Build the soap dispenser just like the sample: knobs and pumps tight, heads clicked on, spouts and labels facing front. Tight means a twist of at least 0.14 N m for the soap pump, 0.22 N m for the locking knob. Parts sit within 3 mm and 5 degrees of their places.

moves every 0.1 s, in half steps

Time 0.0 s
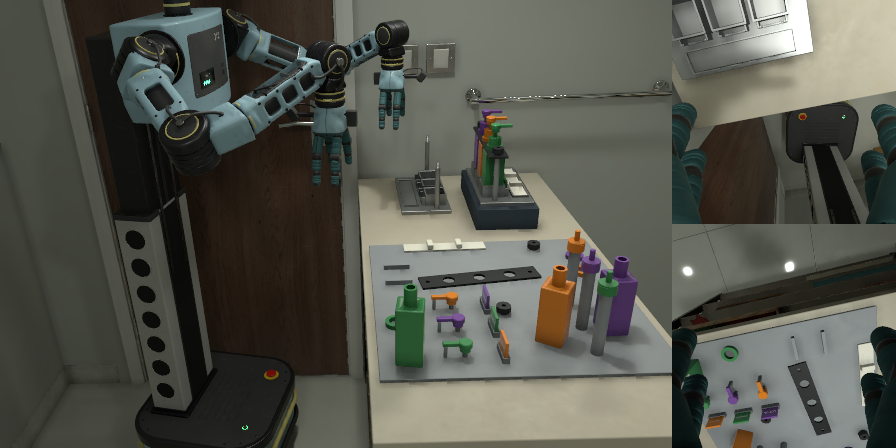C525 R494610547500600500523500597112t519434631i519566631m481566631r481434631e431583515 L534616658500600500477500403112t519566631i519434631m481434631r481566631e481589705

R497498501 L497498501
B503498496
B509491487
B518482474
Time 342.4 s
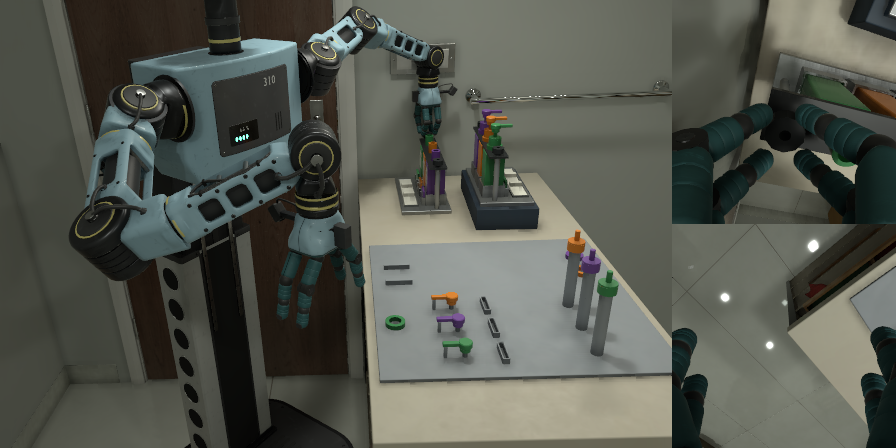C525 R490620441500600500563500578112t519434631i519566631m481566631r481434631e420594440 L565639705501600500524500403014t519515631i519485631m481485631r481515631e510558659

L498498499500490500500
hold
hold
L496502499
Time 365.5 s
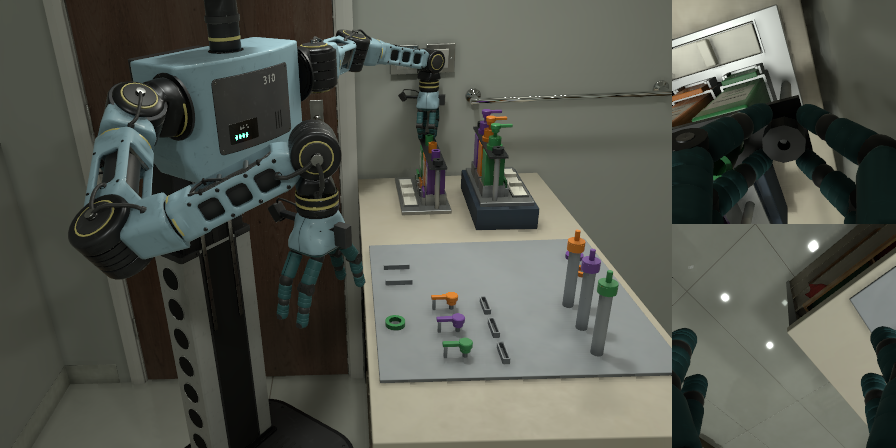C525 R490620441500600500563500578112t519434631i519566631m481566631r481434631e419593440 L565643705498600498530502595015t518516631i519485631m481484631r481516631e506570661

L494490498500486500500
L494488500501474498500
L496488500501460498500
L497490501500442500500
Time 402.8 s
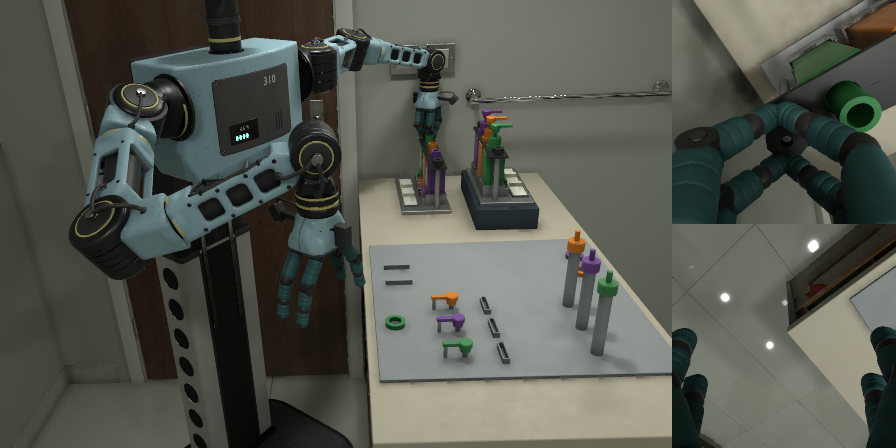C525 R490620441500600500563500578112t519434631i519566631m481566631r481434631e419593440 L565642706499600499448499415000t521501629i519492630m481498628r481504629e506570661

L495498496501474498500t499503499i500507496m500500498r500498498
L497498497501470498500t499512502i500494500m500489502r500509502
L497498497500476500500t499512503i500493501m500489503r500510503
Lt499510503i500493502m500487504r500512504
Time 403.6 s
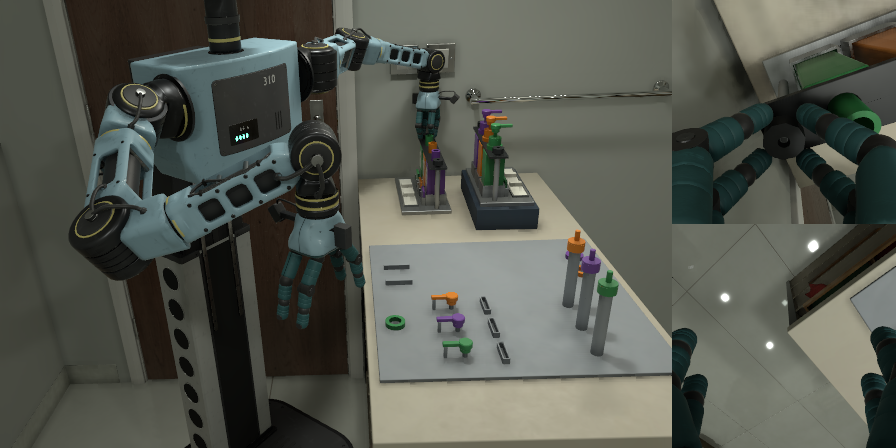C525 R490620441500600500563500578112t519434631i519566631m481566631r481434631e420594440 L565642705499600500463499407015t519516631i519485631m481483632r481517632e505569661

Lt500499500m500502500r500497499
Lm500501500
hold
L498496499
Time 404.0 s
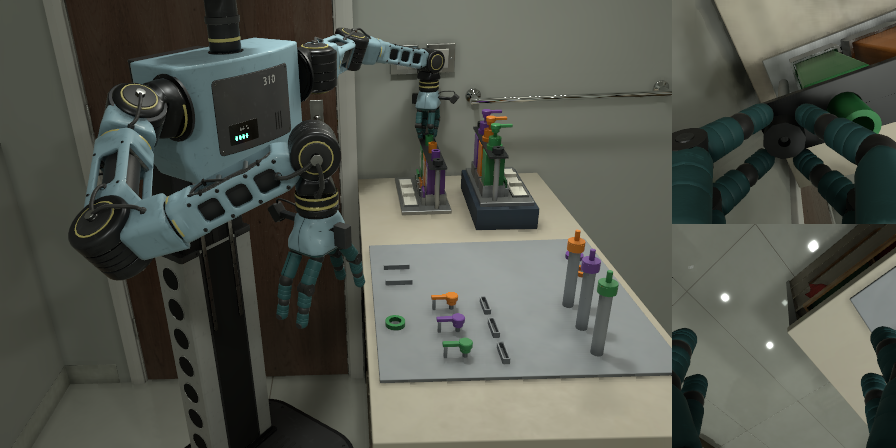C525 R490620441500600500563500578112t519434631i519566631m481566631r481434631e419594440 L565642705499600500463499407014t518515631i519485631m481485631r481515631e505569661

L498480499
L498462495501502498500
L497442481501508498500
L497434460500516500500
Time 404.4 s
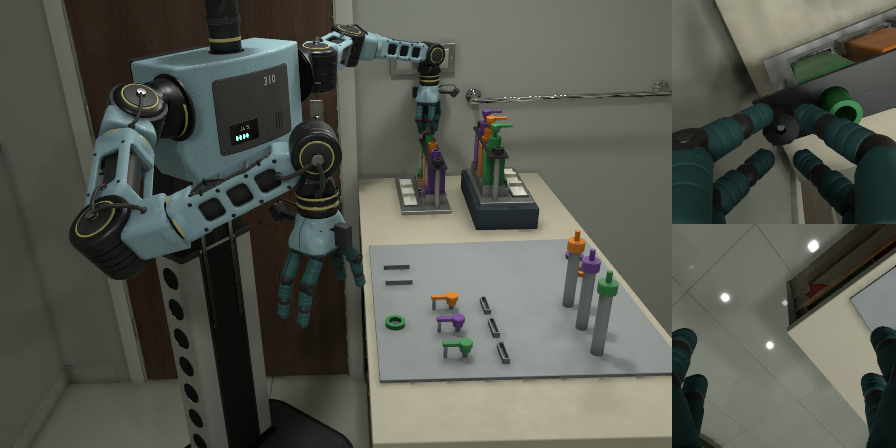C525 R490620441500600500563500578112t519434631i519566631m481566631r481434631e420593440 L565636704500600500461500408014t518515631i519485631m481486631r481515631e503567662

L498446428498526499500
L501464401498536499500
L504480383498544499500
L504486377497546501500
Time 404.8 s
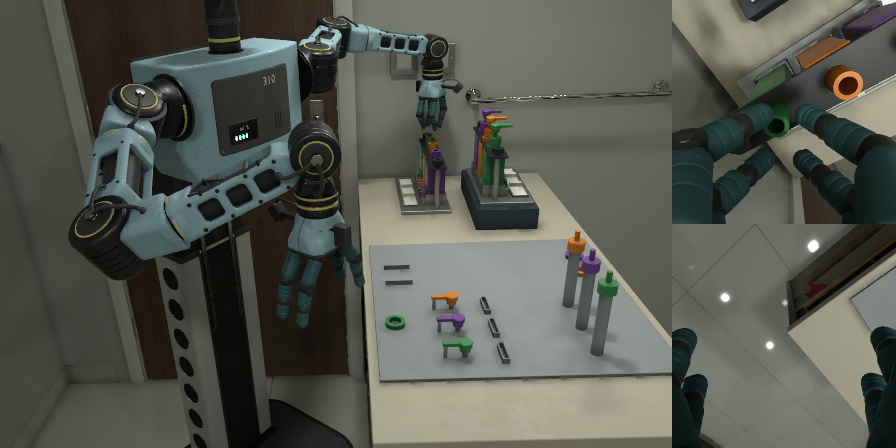C525 R490620441500600500563500578112t519434631i519566631m481566631r481434631e420594440 L566630688500600500443501418014t518515631i519485631m481486631r481515631e495562663

L503490372497548501500
L502492370497548501500
L502496365498546499500
L500500364497546501500
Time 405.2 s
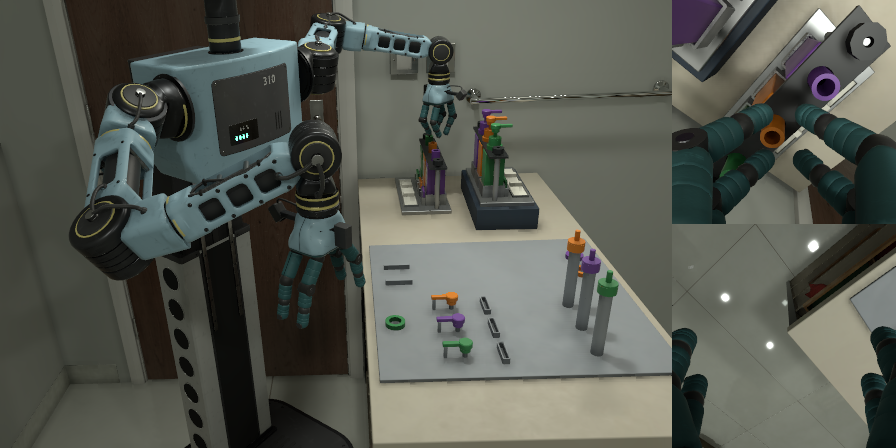C525 R490620441500600500563500578112t519434631i519566631m481566631r481434631e420593440 L567629666500600500423500436014t518515631i519485631m481486631r481515631e492560663

L502504361497544501500
L503506361497544501500e524506499
L504508360497542501500e533510498
L502510361498542499500e541512495
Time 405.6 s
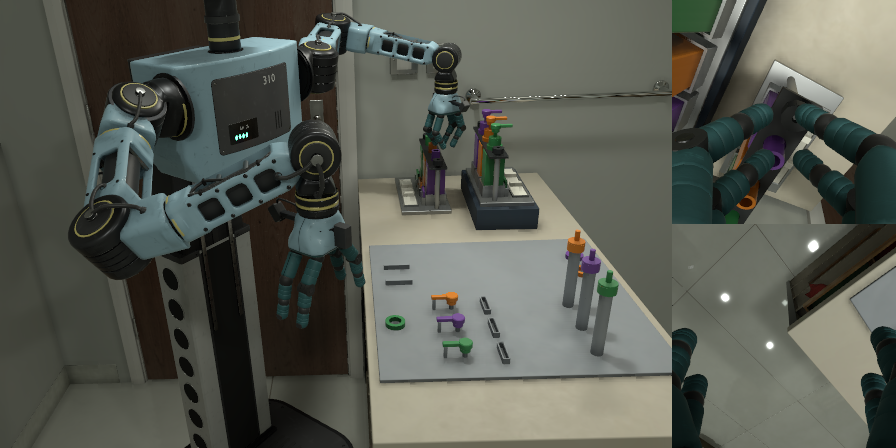C525 R490620441500600500563500578112t519434631i519566631m481566631r481434631e419593440 L568630646500600500411500455014t518515631i519485631m481486631r481515631e495560663

L501508363498542499500
L498506364498542499500
L498506364497542501500
L496510363497540501500
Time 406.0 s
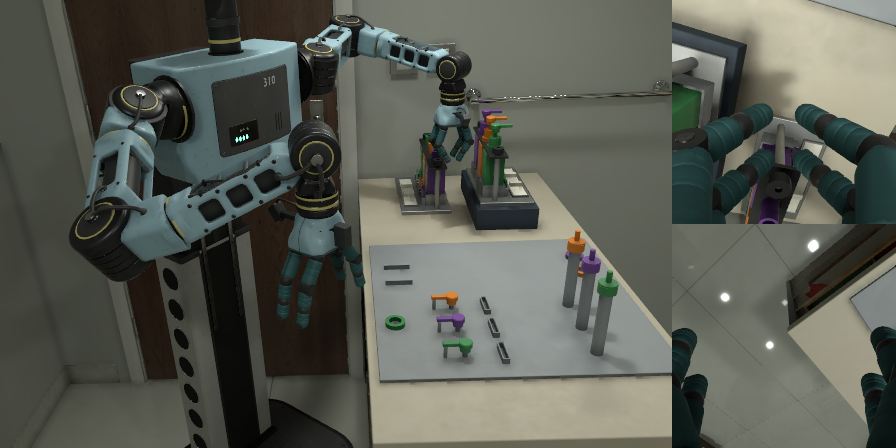C525 R490620441500600500563500578112t519434631i519566631m481566631r481434631e420594440 L568632620500600500402500481014t518515631i519485631m481486631r481515631e504561661

L496514363497534501500
L496516365498528499500
L489518366498520499500
L482518366498514499500
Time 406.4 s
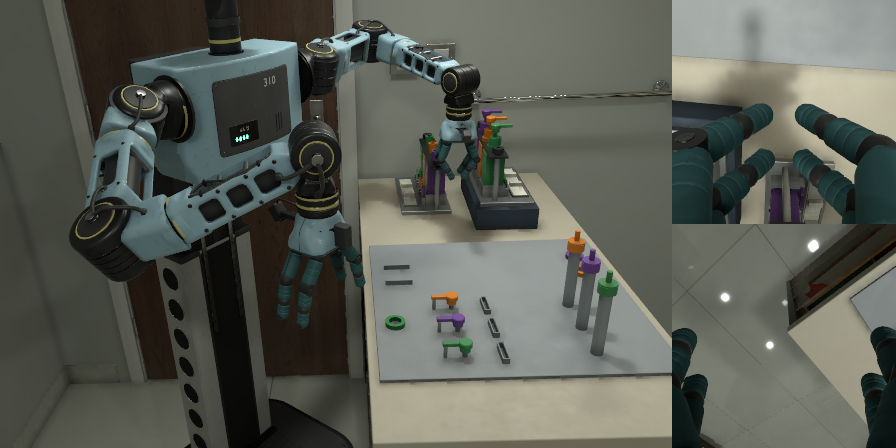C525 R490620441500600500563500578112t519434631i519566631m481566631r481434631e420594440 L568635597499600500400499496014t518515631i519485631m481486631r481515631e518564656

L477520364
L475522363498504499500
L472526364498504499500
L474526365e583532415
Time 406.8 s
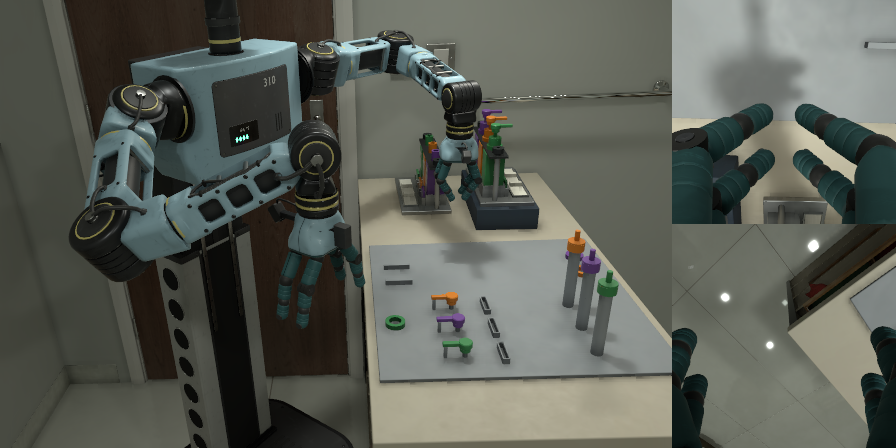C525 R490620441500600500563500578112t519434631i519566631m481566631r481434631e420594440 L564639574499600500400499500014t518515631i519485631m481486631r481515631e533570645

L475526367e579530404
L475524367
L477526368498502499500
L474526371
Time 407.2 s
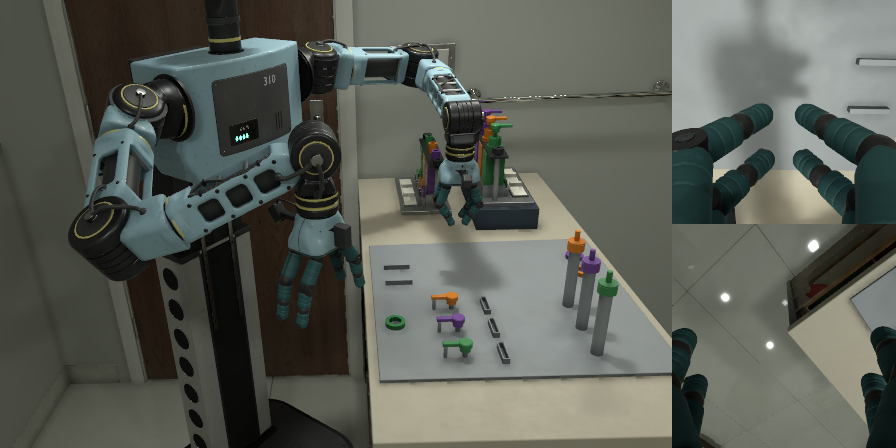C525 R490620441500600500563500578112t519434631i519566631m481566631r481434631e419593440 L560643551499600500400499501014t518515631i519485631m481486631r481515631e546575628

L462528375
L445530383
L427530391496502499500
L414530401e512528399
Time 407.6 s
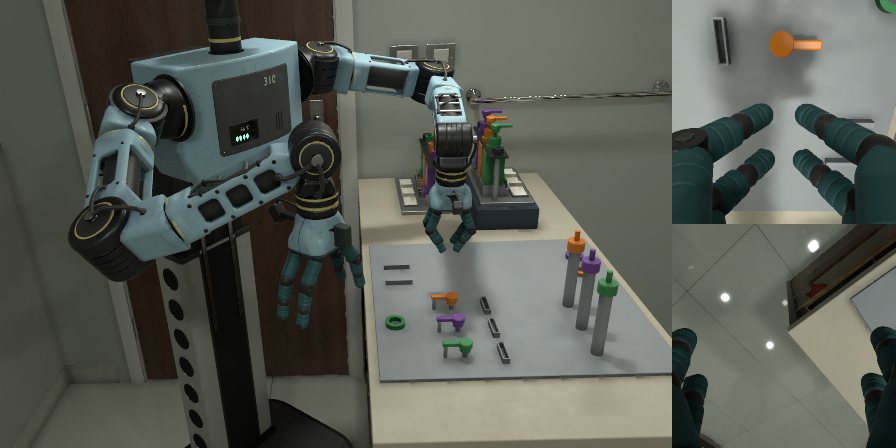C525 R490620441500600500563500578112t519434631i519566631m481566631r481434631e419593440 L551649531499600500400499501014t518515631i519485631m481486631r481515631e552581609

L405532408e505528401
L401534413498500499500e499530399
L398536414e490534395
L398538414
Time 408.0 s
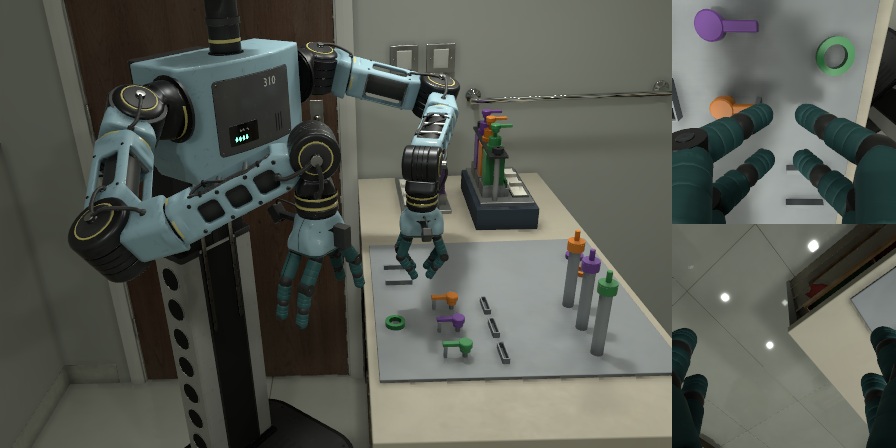C525 R490620441500600500563500578112t519434631i519566631m481566631r481434631e419594440 L535655516500600500400500502014t518515631i519485631m481486631r481515631e552586592

L409548425
L426560443
L453564466
L475560486
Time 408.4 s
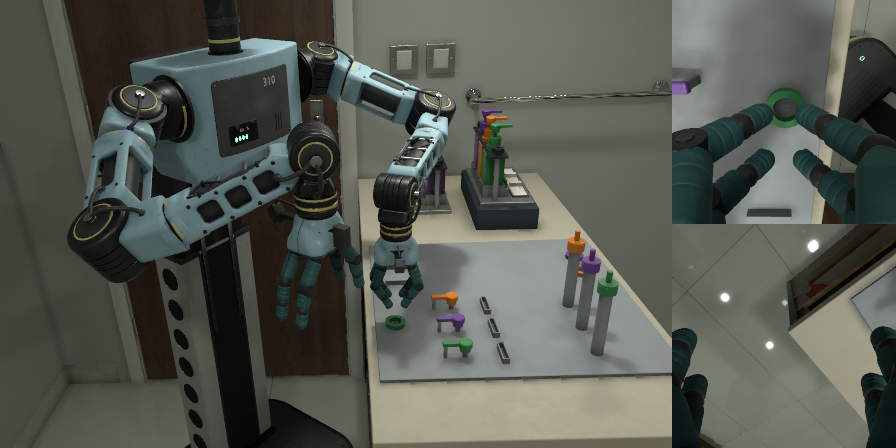C525 R490620441500600500563500578112t519434631i519566631m481566631r481434631e419594440 L523663506500600500400500502014t518515631i519485631m481486631r481515631e548593577

L493540497
hold
L501506503
hold
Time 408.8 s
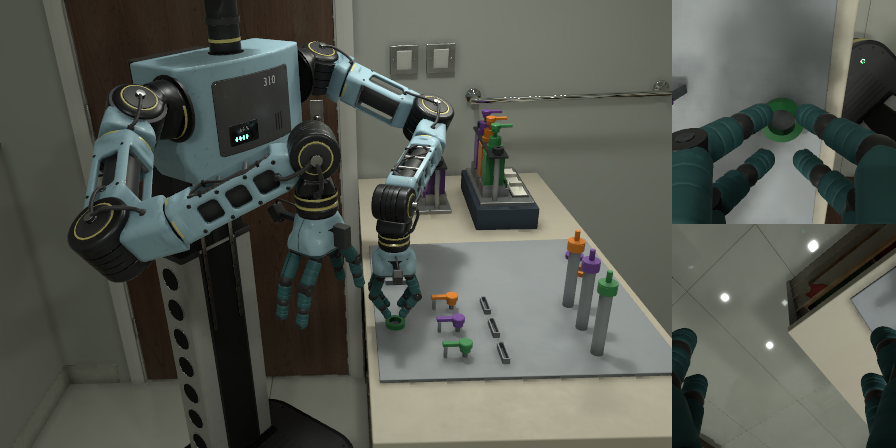C525 R490620441500600500563500578112t519434631i519566631m481566631r481434631e419594440 L522668506500600499400500502014t518515631i519485631m481486631r481515631e546595577

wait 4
L500498504
hold
hold
hold
L500506504t500506500i500495500m500494500r500506500
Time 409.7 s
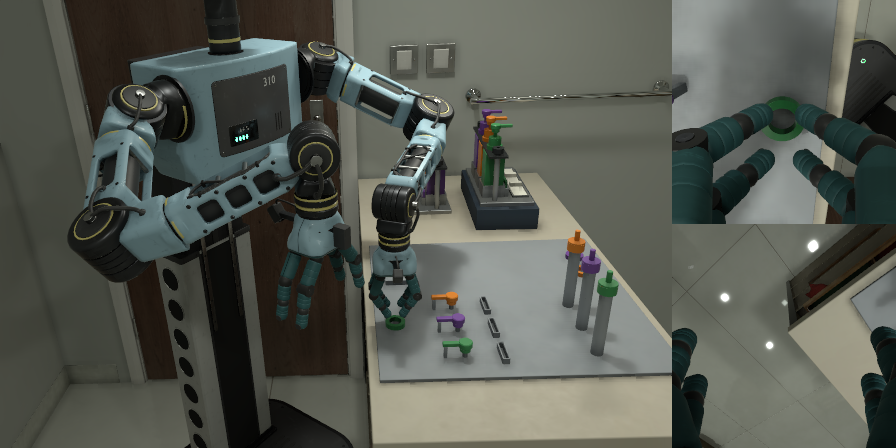C525 R490620441500600500563500578112t519434631i519566631m481566631r481434631e419594440 L523668506500600499400500502014t518515631i519485631m481486631r481515631e547595577

L502512505t500512500i500488500m500487500r500513500
L502518505m500488500r500512500
L502522505
L500524504
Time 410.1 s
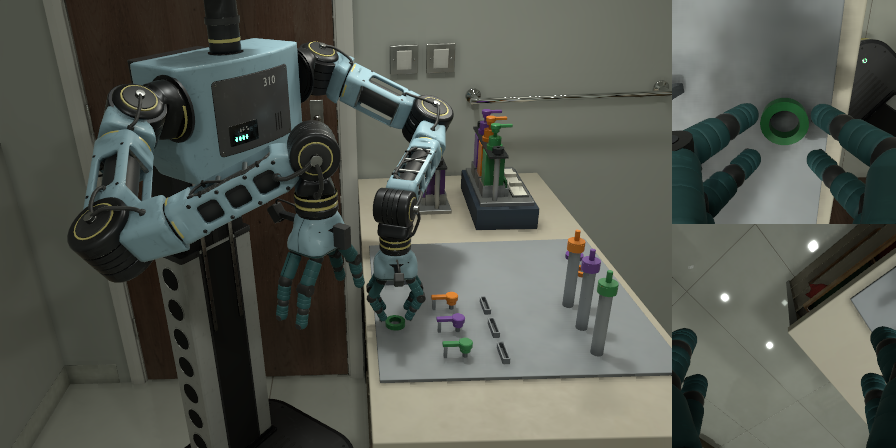C525 R490620441500600500563500578112t519434631i519566631m481566631r481434631e419594440 L523671507500600499400500502036t518526631i519474631m481474631r481526631e546597577

L500524504
L500520504
L499516504
L499512504e499500497
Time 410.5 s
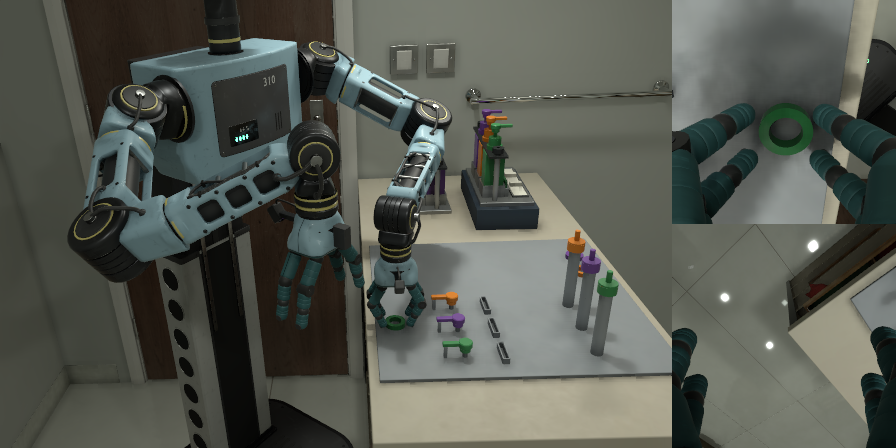C525 R490620441500600500563500578112t519434631i519566631m481566631r481434631e419594440 L523674507500600499400500502038t518527631i519473631m481473631r481527631e545598577

L499510504e500498496
hold
hold
hold
Lt500494500i500505500m500505500r500495500
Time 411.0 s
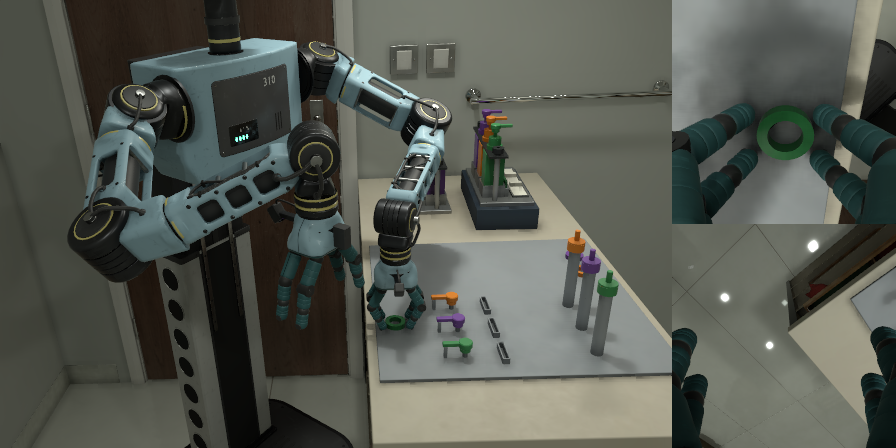C525 R490620441500600500563500578112t519434631i519566631m481566631r481434631e419594440 L523676507500600499400500502038t518527631i519473631m481473631r481527631e545598577

hold
Lt500494500m500505500r500495500
Lt500494500i500505500m500505500r500495500
Lt500494500i500504500m500505500r500495500
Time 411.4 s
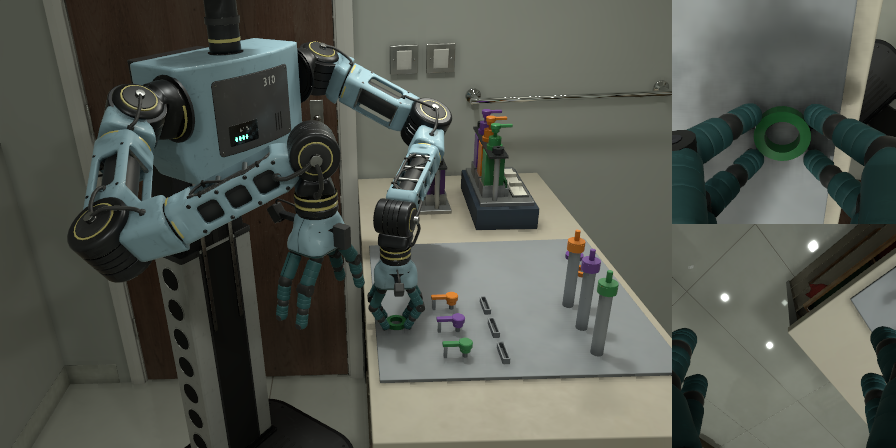C525 R490620441500600500563500578112t519434631i519566631m481566631r481434631e419594440 L523676507500600499400500502026t518520631i519478631m481478631r481522631e545598577

Lt500494500i500504500m500505500r500495500
Lt500499500i500505500m500501500r500495500
Li500499500r500495500
L499500502t500496498i500503499m500505498r500497499
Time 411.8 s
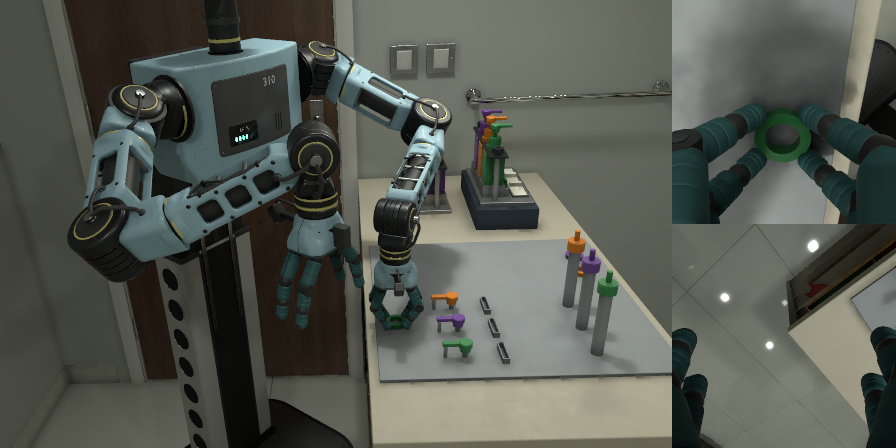C525 R490620441500600500563500578112t519434631i519566631m481566631r481434631e419594440 L523676507500600499400500502021t518517632i519481631m481480632r481518631e545598577

L499490502t500492497i500508497m500510497r500493497
L497472501t500491497i500511496m500512496r500491496
L503442503
L510414508t500496499i500510497
